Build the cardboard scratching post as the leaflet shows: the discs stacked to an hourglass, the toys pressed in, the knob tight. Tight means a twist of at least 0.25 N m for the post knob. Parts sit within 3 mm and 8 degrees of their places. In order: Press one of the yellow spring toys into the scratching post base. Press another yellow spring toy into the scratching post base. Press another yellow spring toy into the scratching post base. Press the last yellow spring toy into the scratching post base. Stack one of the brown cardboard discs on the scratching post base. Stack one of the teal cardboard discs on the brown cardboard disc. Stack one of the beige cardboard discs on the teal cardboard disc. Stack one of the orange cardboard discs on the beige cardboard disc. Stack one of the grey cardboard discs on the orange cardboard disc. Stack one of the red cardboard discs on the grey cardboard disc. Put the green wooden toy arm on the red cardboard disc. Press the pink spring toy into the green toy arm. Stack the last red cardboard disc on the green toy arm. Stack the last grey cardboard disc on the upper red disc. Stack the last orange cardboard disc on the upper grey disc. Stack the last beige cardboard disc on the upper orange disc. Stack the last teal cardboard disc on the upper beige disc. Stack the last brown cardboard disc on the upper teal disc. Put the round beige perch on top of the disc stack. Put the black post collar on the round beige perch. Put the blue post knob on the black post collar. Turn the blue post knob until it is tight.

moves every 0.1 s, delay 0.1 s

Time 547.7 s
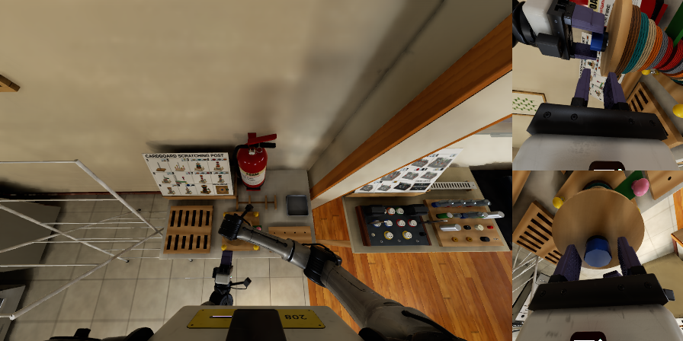C569 R479712257498600499593502463060e556661228 L470709231510502600497600498024e413651165 E500569

R500500500500484500500
hold
hold
R500500500500500500500
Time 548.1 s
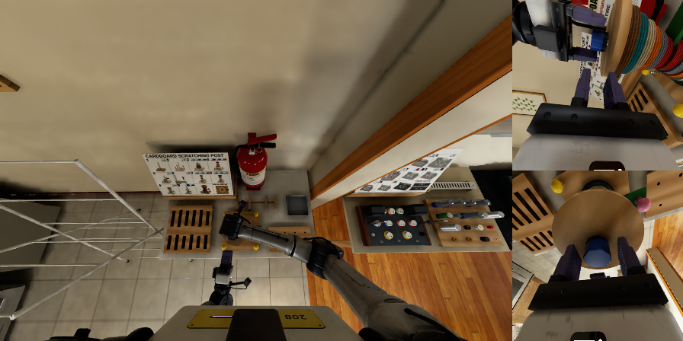C569 R478712257498600499598502482060e556660230 L470709231510502600497600498024e413651165 E500569

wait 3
R500500500500500500496
hold
hold
R500500500500500500496
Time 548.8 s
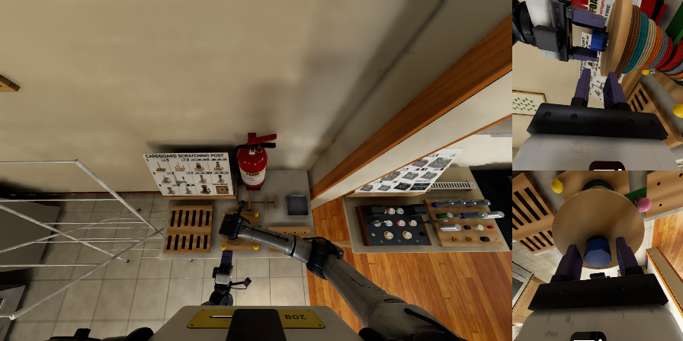C569 R478712257498600499598502482056e556660230 L470709231510502600497600498024e413651165 E500569

hold
R500500500500500500496
hold
R500500500500500500496
